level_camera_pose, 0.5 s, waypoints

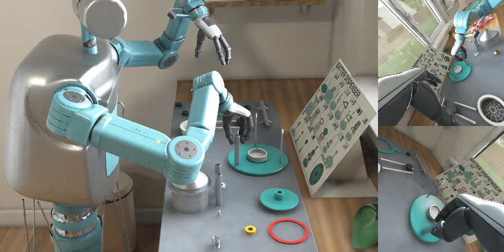R 122 756 1419, 0 100 -5, 88 3 47, 14, tips 15 31 124, 21 57 125, 4 61 126. L 56 593 1700, 0 100 -1, -75 1 66, 96, tips 15 12 123, 21 -106 124, 4 -106 125. Base. Camera 865, -1 45 89, 100 3 0
R531689605500600495588503547014t500500500i500500500m500500500 L514648675500600499425501566096t500500500i500500500m500500500 B500500500

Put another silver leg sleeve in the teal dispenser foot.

R531689605500600495588503547032t500492500i500513500m501509500
